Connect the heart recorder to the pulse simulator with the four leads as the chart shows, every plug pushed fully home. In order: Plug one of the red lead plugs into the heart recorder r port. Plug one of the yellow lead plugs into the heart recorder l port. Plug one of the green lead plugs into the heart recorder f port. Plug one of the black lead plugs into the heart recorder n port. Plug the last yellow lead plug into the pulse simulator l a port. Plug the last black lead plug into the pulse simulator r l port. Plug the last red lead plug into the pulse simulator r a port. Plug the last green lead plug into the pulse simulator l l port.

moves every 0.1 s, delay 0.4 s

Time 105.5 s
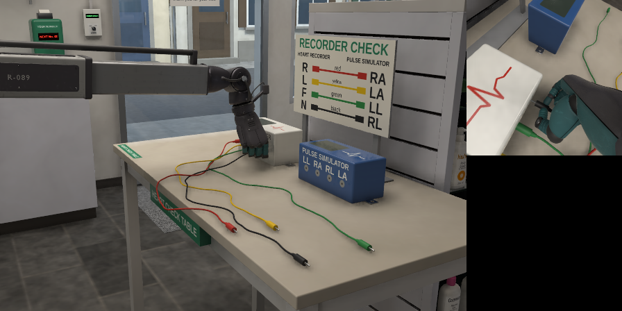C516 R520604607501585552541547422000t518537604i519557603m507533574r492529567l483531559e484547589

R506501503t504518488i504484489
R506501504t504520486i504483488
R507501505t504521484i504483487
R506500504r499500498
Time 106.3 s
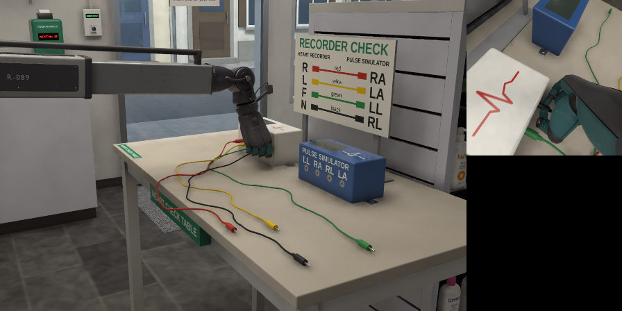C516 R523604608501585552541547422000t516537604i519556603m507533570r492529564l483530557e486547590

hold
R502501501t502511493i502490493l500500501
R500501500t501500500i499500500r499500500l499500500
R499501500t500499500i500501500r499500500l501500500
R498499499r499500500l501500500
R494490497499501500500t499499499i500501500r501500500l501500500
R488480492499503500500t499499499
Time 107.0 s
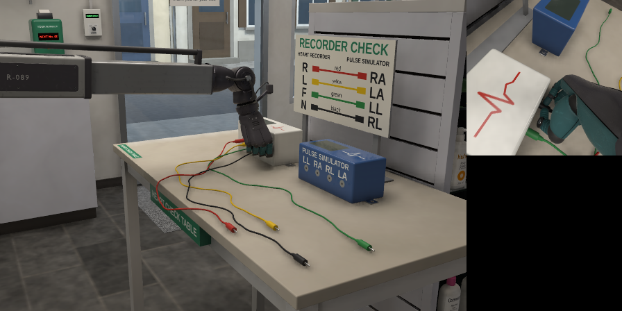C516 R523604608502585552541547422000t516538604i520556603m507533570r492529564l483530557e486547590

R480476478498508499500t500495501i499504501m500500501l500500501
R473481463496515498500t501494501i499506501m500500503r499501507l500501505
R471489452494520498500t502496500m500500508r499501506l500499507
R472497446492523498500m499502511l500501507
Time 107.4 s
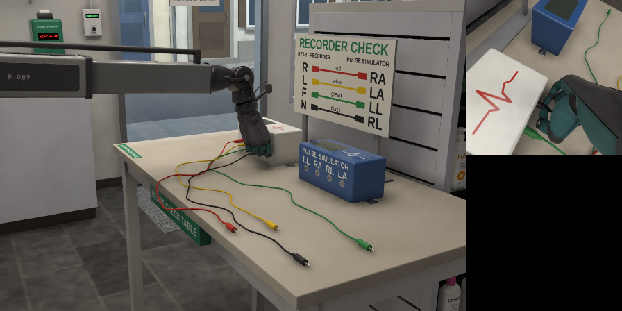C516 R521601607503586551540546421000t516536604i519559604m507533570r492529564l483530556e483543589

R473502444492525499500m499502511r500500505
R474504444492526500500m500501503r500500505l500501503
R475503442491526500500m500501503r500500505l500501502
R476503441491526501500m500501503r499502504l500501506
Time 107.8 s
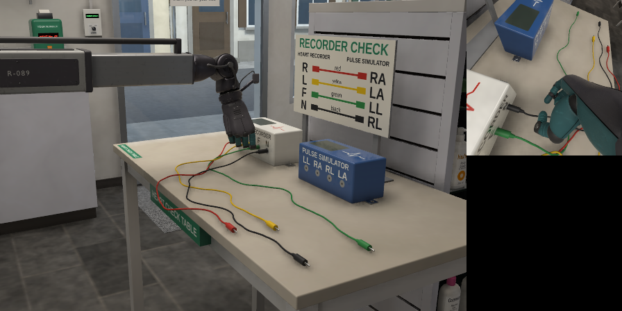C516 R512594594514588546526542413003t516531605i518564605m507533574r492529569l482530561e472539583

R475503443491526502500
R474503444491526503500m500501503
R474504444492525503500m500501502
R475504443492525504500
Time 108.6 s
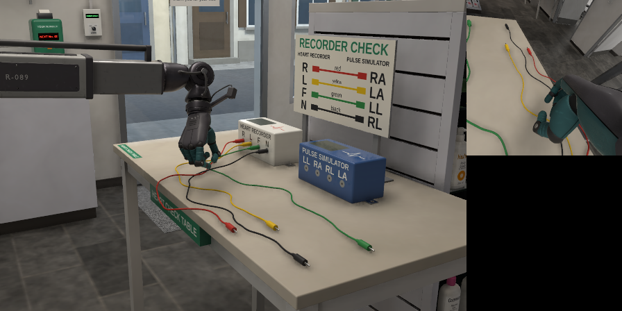C516 R488596547532594507458521411005t517530604i518565605m507535587r491532578l482532570e458542560

R478511447495520505500
R482511455496516505500
R487510466497512504500
R491507477498508503500
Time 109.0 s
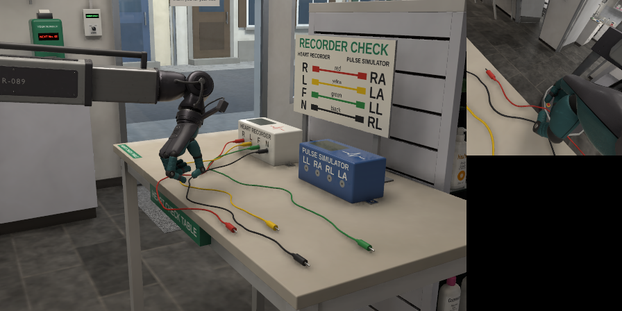C516 R477598522524596488428509431005t517530604i518565605m507536587r491532578l482532570e458546544

R495504487
R499502495499502501500
hold
hold
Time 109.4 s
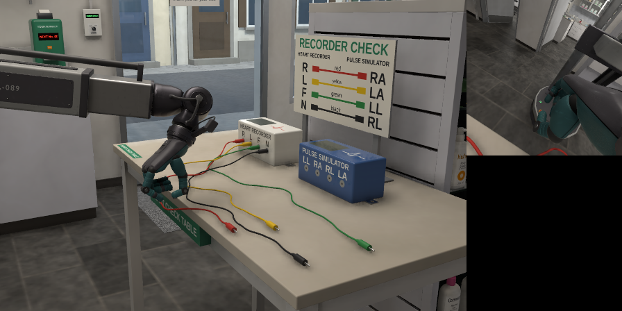C516 R467603502514597478413501451005t517530604i518565605m507536587r491532578l482532570e458551526

hold
hold
B503498500
B512494500
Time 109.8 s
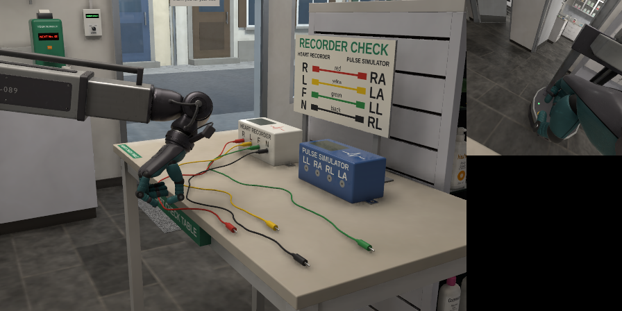C516 R466603500512597477412500453005t517530604i518565605m507536587r491532578l482532570e458552525

B524487500
B535481500
B545476500
B551473501
B554471501
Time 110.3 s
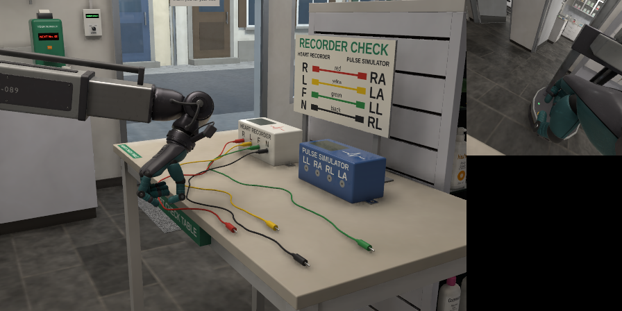C516 R468603500512597477412500453005t517530604i518565605m507536587r491532578l482532570e461552525

R500500500 B554471500
B551473500
B544477500
B534482500
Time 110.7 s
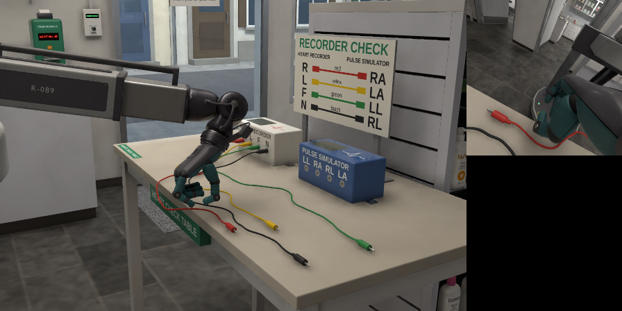C516 R492603500512597477412500453005t517530604i518565605m507536587r491532578l482532570e487552525

B522488500
hold
hold
hold
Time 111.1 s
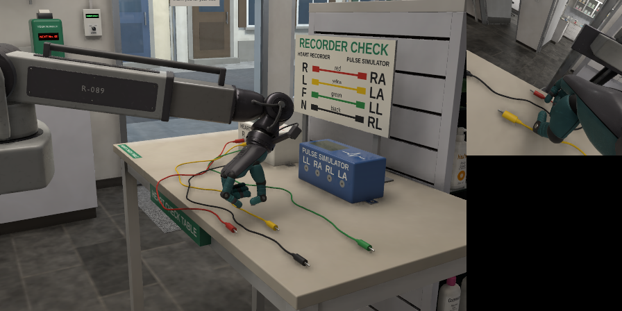C516 R514604499512597477412499453005t517530604i518565605m507536587r491532578l482532570e508552524

hold
hold
hold
hold
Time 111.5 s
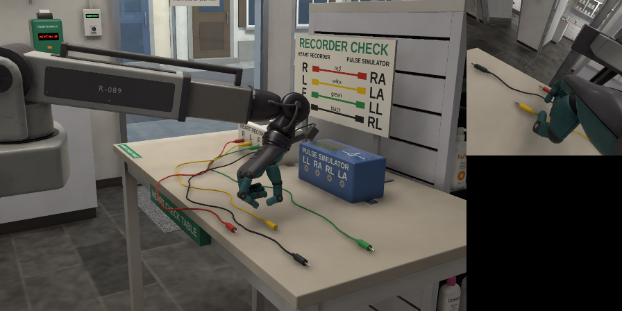C516 R518603499512597477412500453005t517530604i518565605m507536587r491532578l482532570e511552524

R504505496
R508510491500501500500
R510513489
R511514489500501500500
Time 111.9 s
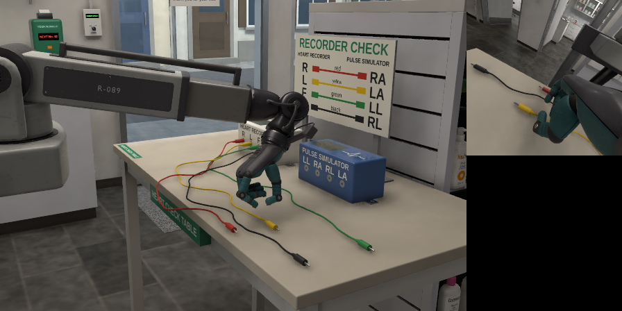C516 R518603499512597477412500453005t517530604i518565605m507536587r491532578l482532570e511552524

R509514491
R505513495t500502500i500499500
R501510498t500505500i500496500
R500506499
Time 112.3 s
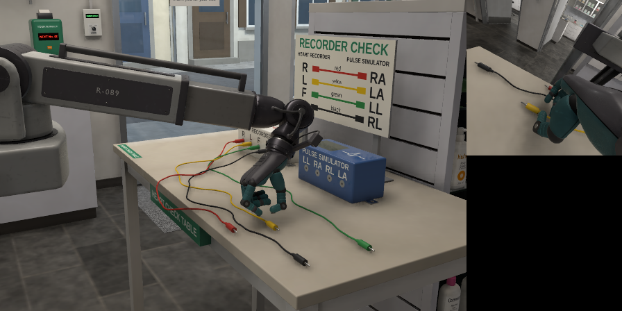C516 R521608496512597477411500454005t517530604i518565605m507536587r491532578l482532570e513555521

R500503500i501495500
Rt500502500i501495499
Ri501495499
R501501500t500498500i500499499
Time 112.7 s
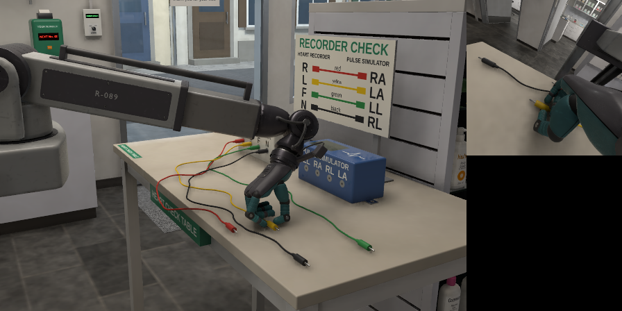C516 R522612493511597477411500454001t517533604i518563605m507536587r491532578l482532570e516560519

R501501500500501500500t500501498i500497498m500500497r500499497l501500499
R501500500t500504497i501495496m500498496r500499496l501499496
R501497500500500500500m500498496l502499496
R501491501t500505498i501494497m500498496r500499496l502499496
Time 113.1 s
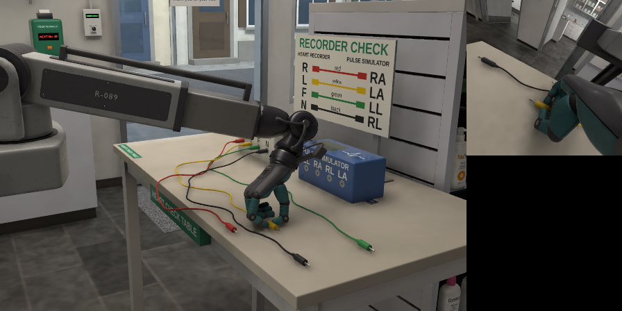C516 R522613493512597477411500454000t518535604i519559605m507536587r491532578l482532570e515560519

R503484503t500502499i500496499m500498496r500499496l502500496
R505478506i500497499m500498496r500499496l501500497
R509477509t500501499m500499496r500499496l500500498
R511480511r500499496l500500499
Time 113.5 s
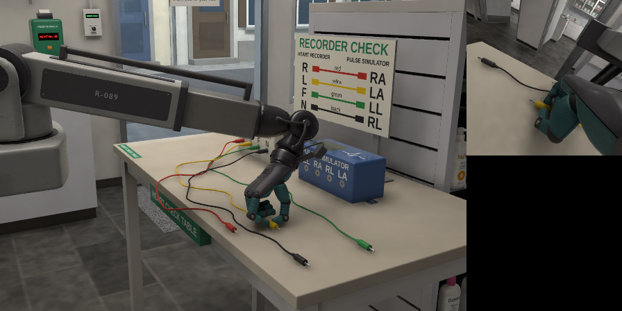C516 R523611493512597477411500455000t518536603i519558603m507534582r491531575l483531565e516559519

R509488507t500502499i501496498m500500497r500499496l500500499
Rt500501499m500500497r500500496
R501500500
Rm500501499
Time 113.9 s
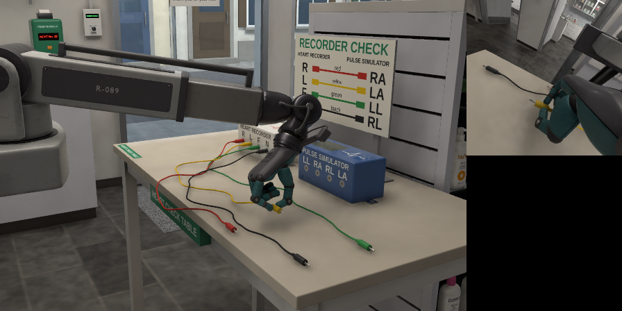C516 R525603496512597477411500454000t518536603i519559604m507532578r491529571l483531562e517553521

hold
hold
hold
hold
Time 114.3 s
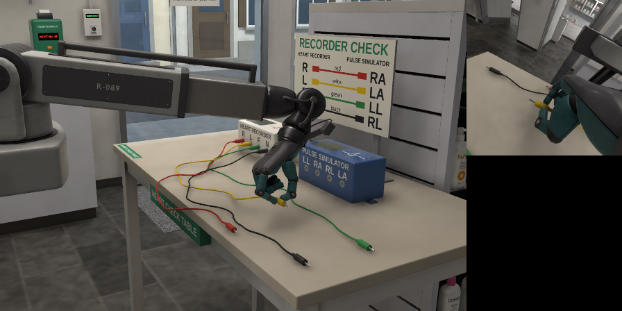C516 R527601497512597477411500454000t518536604i519559604m507533575r492529569l483531560e519550522

hold
R503500503500495500500
R505499507500490500500
R506499510500484500500
R507498512500480500500
R509498514500476500500
R511497515500474500500
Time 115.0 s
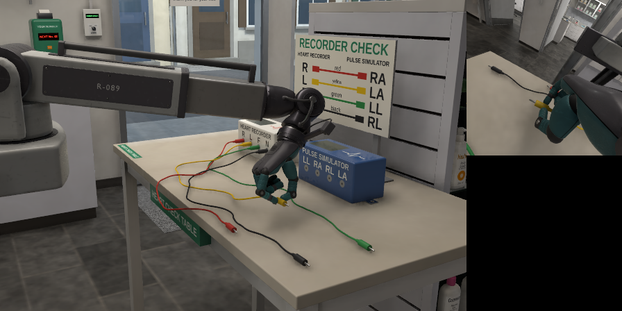C516 R527601498513597478413500450000t518536604i519559604m507533575r492529569l483531560e519550523

R511497515500473500500t500502499m500500501
R510497515500473499500t500503498m500499500r500500497
R510498515500473499500i501495497m500499498l501500499
R510497515500473500500t500504498i501494497m500499496r500500496l501500498
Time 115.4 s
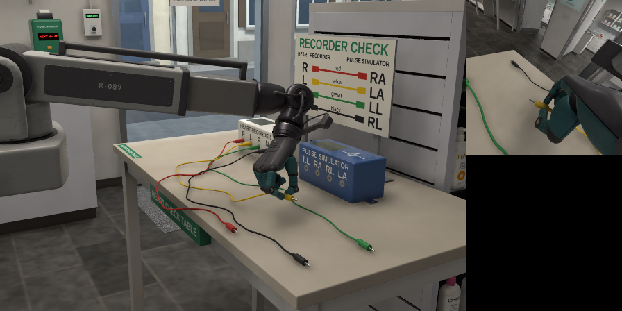C516 R532600504519597483436500423000t518536604i519559604m507533575r492529569l483531560e513549531

R511498515500473500500t500505497i501493496r500500496
R511499515500474499500m500500497r500500496l500500499
R513500516500473499500
R516500517501473500500
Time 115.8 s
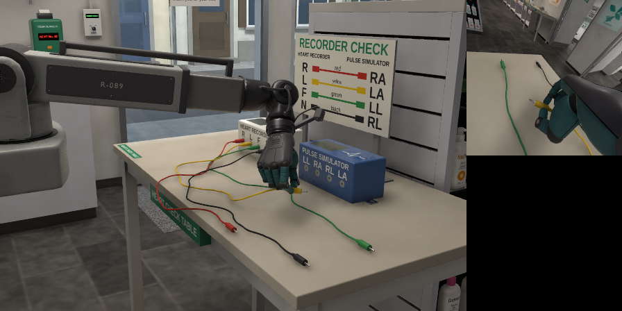C516 R536599510524597491466500406000t518536604i519559604m507533574r492529568l483531559e507548535

R519502518501473500500l501500500
R522504519501474499500
R525507520500477499500
R526509519500482499500
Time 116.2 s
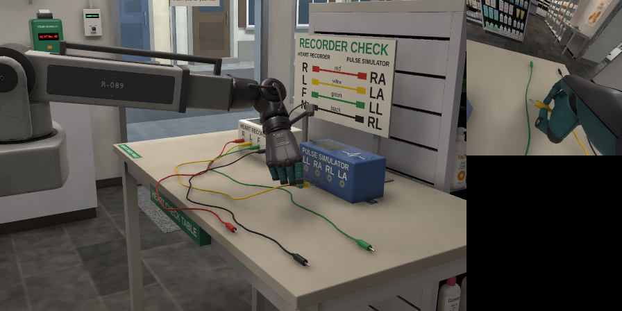C516 R541599516525597500504499400000t518537604i519558604m507532571r492529565l483531557e500548538

R523510515501488499500
R518509510501493500500
R510506505501497500500
Rt501504497i501494497m500500499r500500498
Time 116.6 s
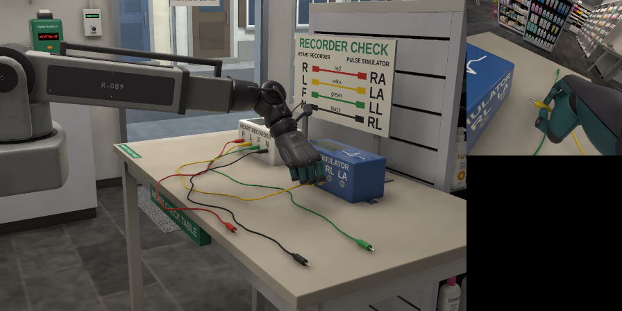C516 R552601526523597509541499409000t518537604i519558604m507532570r492529564l483531557e502550538

Rt501502498i501496498
Rt500501499i500497499m500500502r500501500l501500502
R502500500m500500504r499501501l501500504
R506502502m500501505r499500502
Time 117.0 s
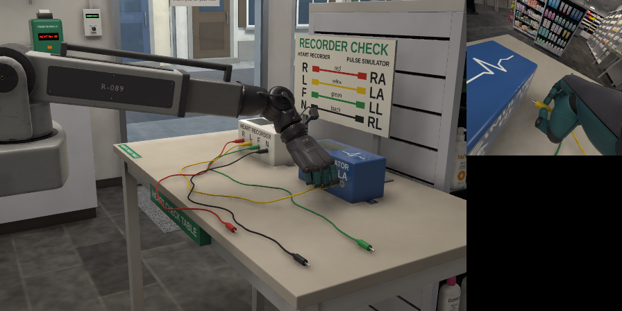C516 R556604528522597512546500411000t518537604i519558604m507532570r492529564l483531557e505552539

R510503504m500501504r499500502l500501504
R509502505
R506500504m500500502l500501503
R504500502r500501500
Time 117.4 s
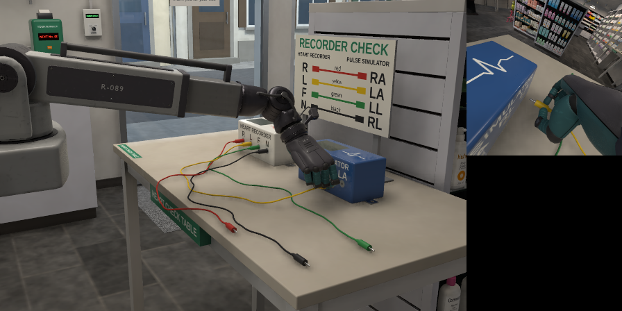C516 R557604529523597512546500411000t518537604i519559605m507533573r492529567l483530559e506552539

R504500501l501500502
hold
hold
hold
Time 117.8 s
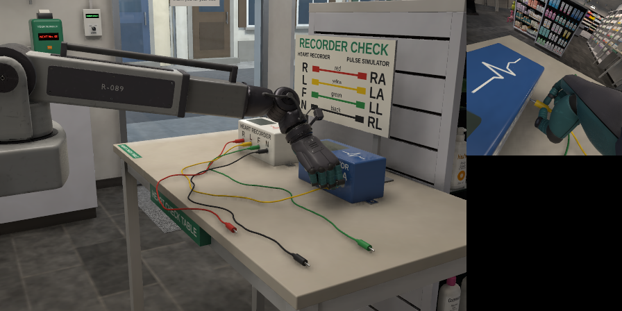C516 R560604530523597512546500411000t518536604i519559605m507533576r492530569l482531561e509553541

R501501501t500503498i501494497m500501501r500499499l501500502
R502501501t501507496i502491494m500500499r500499498l501500500
R503500501t501508495i502490493m500500497r500499496l501500498
R503500501t501509495i502489493m500499496l501500497
R503500502t501512493i502488493m500499496r500499496l501500497
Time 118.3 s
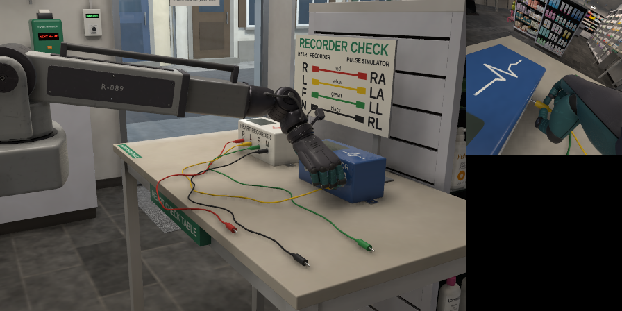C516 R560604530523597512546500411000t518536604i519559605m507533576r492530570l483531562e509553541

R504500503t502514492i503487492m500500497r500500496
R506500503t502516489i502485490m500500497r500500496
R506500503t502518487i502484489l500500499
R506500503t503520485i503483488
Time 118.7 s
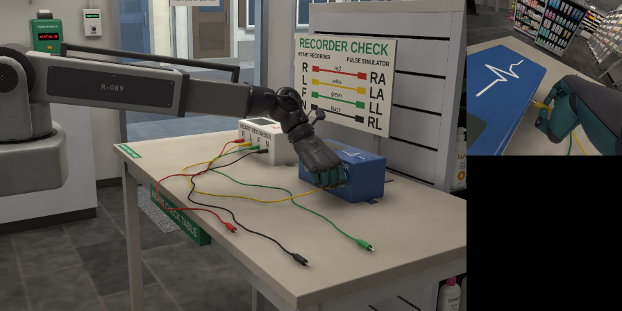C516 R561604530523597512546500411000t518537604i519557603m507533574r492529568l483531560e510553541

R507501503t504521484i504483487
R508501505
R507501506
R507501504
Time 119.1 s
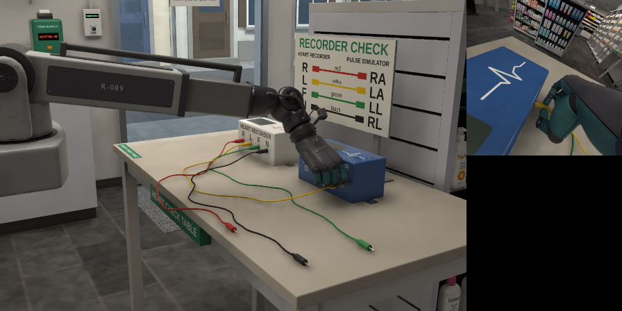C516 R562604531523597512546500411000t517537604i520556603m507533570r492529565l483531557e511553541

R507501504
Rt505520485i505482485
hold
hold
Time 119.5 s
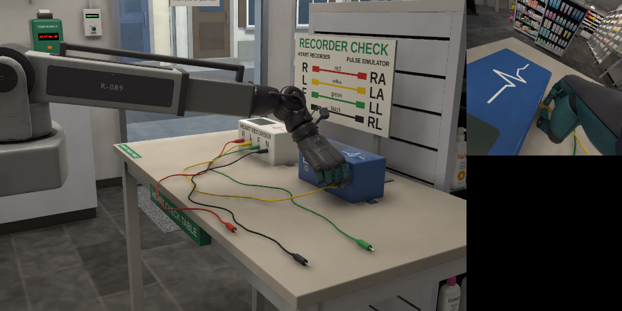C516 R563604532523597512546500411000t516537604i519556603m507533570r492529564l483531557e513553542

R503502502t503511493i502490493
R500502501t501500500i500500501r500499500
R500502500t500499500i500501500r500500501
R499499500t499499500r500501500
R494490497t499499499i499500500r500500499
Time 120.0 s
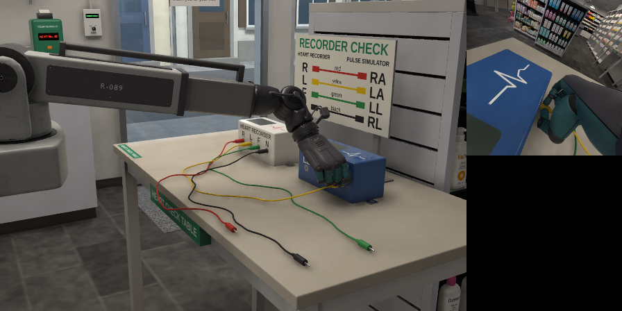C516 R564604532523597512546500411000t515538604i519556603m507533570r492529564l483531557e513553543

R488479492500503500500t499499499i499501500r500500499
R483477481500511500500t501495501i499505501m500500504r500500502l500500502
R481482471500518500500t502494501i499507501m500501508r499501505l500500505
R483491465500523501500t502496500m500500509r499501506l500501510
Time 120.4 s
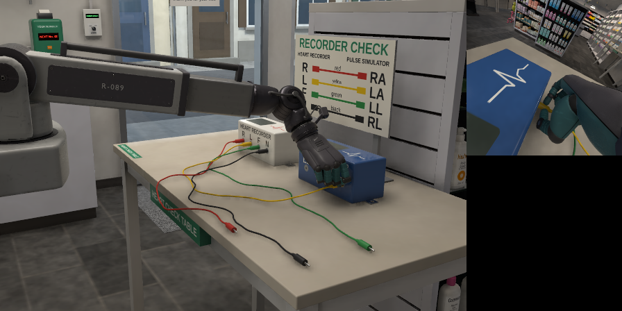C516 R562602532523597512546500411000t515536604i519558604m507533570r492529565l483531557e511551542

R485498463500526501500m499502509r499500503l500501506
R487503463499527501500t501500499m499502506r500500506
R486504462499527501500m499503506r500500505l500501502
R486504462499527501500m500501503l500501503
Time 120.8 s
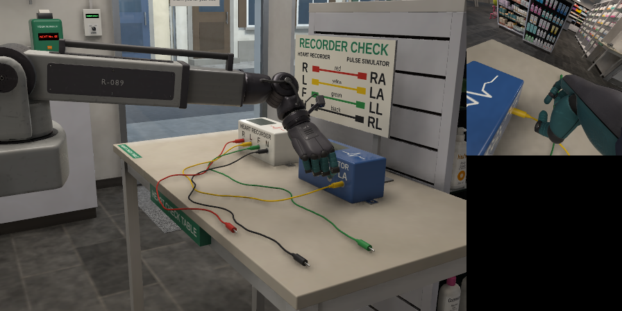C516 R555595523525596508529500404002t516531605i518564605m507533576r492529568l482531560e507545539

R486504462499527500500m500501503r500502503l500501506
R486504462499527500500m500501502
R486504462500527501500l500500502
R486504460500527501500l500500501
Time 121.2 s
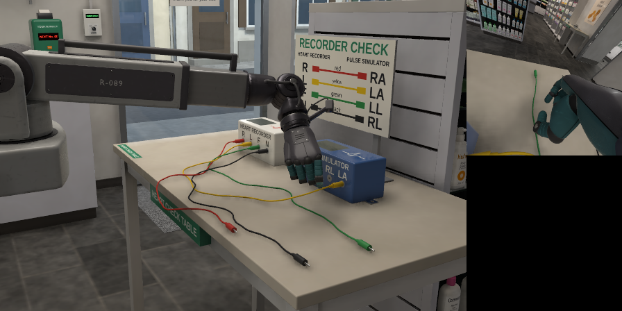C516 R548596505526597497487501401005t517530604i518565605m506535585r492530576l482532566e510545530

R486505459500527501500l500500501
R486508458499527501500
R486510457499527501500
R485511458500524501500
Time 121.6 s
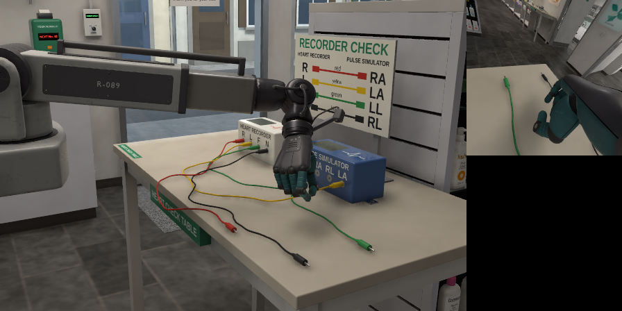C516 R541597489523597488451501413005t517530604i518565605m506536586r492531578l482532570e515547519

R485511462500521500500
R488509469499516500500
R492506477499511501500
R496502488500506501500
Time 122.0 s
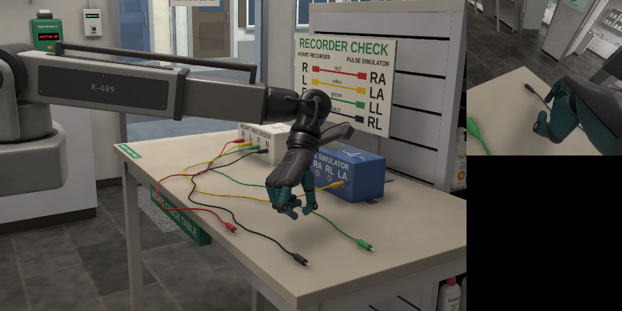C516 R535600473517597481425500434005t517530604i518565605m506536586r492532578l482532570e519549507

hold
hold
hold
hold
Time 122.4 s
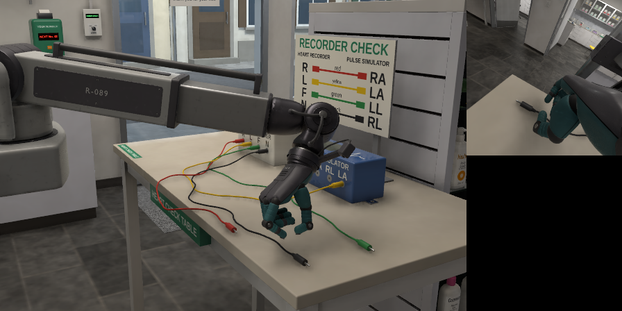C516 R529603461513597478413500451005t517530604i518565605m506536586r492532578l482532570e521552493

R504506496
R506512492
R508516489
R508516489
R507514491
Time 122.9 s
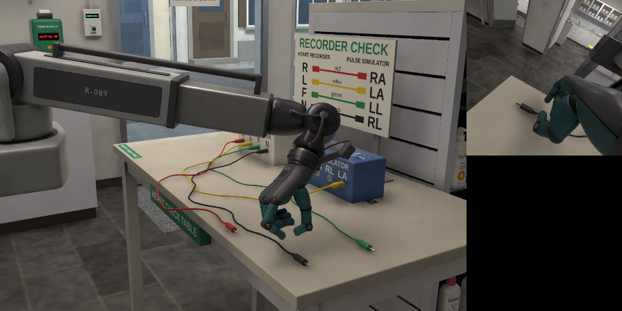C516 R529603461512597478412500452005t517530604i518565605m506536586r492532578l482532570e521552492

R504512495t500502500i500498500
R502509498t500505500i500495499
R501506500
R501503500i501496499
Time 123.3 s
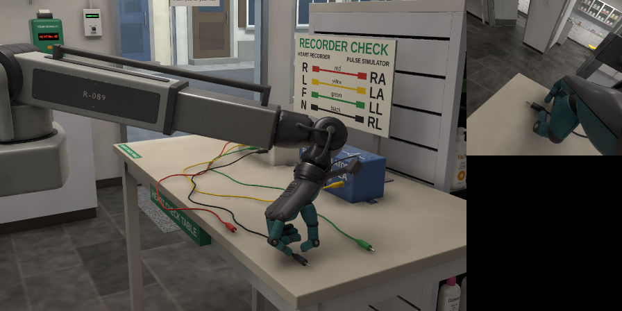C516 R532610456512597478412500452005t517530604i518565605m506536586r492532578l482532570e524557488

Ri501496500
R501503500499500500500t500501501i501496500
Rt500498500i500499499
Rt500501499i500498498m500499497r500499497l501500498
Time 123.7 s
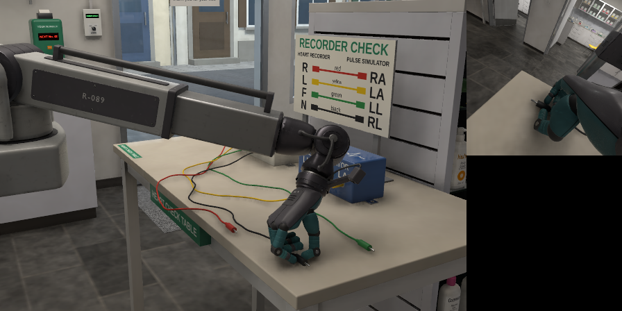C516 R533613455512597478412500452000t518535603i519561604m506536586r492532578l482532570e525560487

R501502501t501504498i501496497m500498496r500499496l502499496
R501497501m500498496r500499496
R501492501t500505499i501494498m500498496r500499496l502499496
R502485503m500498496r500499496l501499496
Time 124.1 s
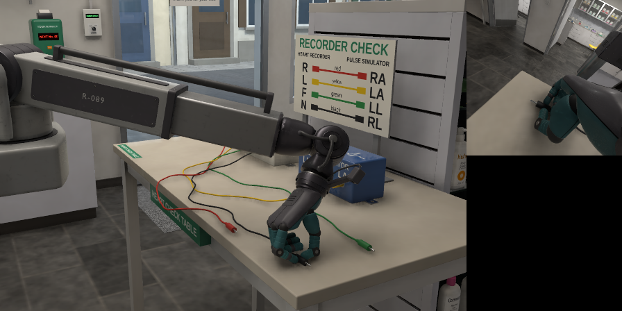C516 R533613455513596477412500452000t518535602i519559603m506536586r492532578l482532570e525561487

R504480507t500502500i500496499m500499496r500499496l501499496
R505477512t500501499m500499496r500499496l501500497
R505479514i500497498m500500497r500499496
R503488510m500500497l500501499
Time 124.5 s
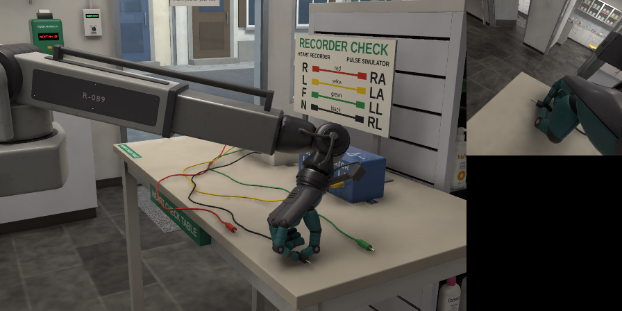C516 R533611455512597477412500452000t518536603i520559603m506534581r492530573l483531565e525560487

R501495504r499500497
Rl500501501
hold
R502500502500499500500
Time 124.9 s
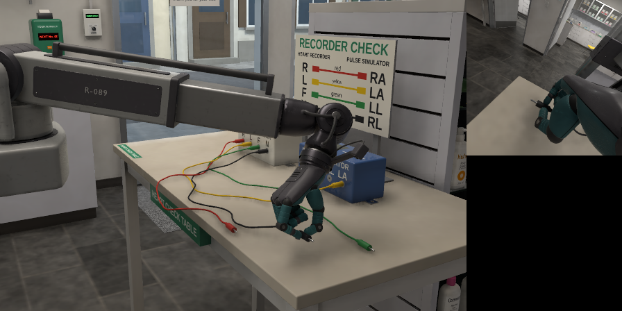C516 R535602460512596477412500452000t518536603i519559604m506533577r492529569l484530561e527552491

R505499509500495500500
R509497517500490500500
R515495526500484500500
R519494534500480500500
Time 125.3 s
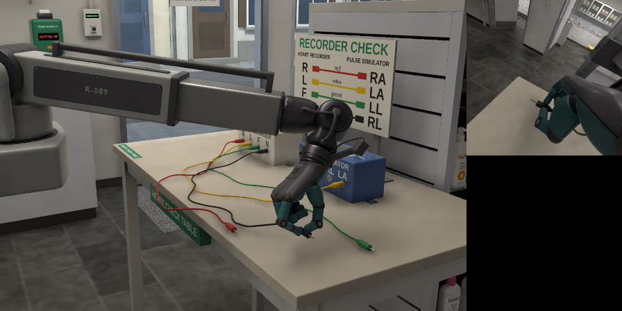C516 R535602460513596477413500451000t518536603i519559604m506533575r492529568l483531560e527551492

R520494540500477500500
R518494543500475500500t500502499i501496498
R515494545500473500500t500503498i501495497m500500499r500500497l501500500
R511494545500473500500m500500497l501500499
